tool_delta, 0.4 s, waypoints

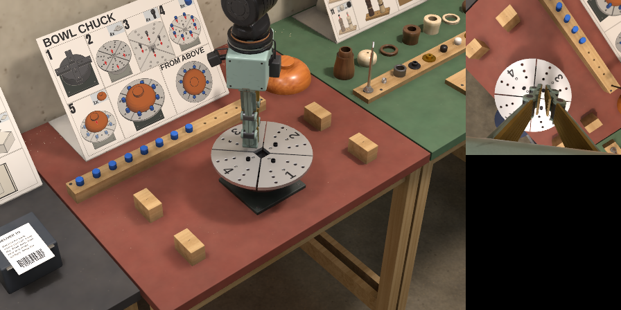R 12 1075 1304, -1 100 0, 16 0 99, 9. Camera 1192, -2 65 76, 100 3 0

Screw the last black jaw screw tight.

R500501498500500517499
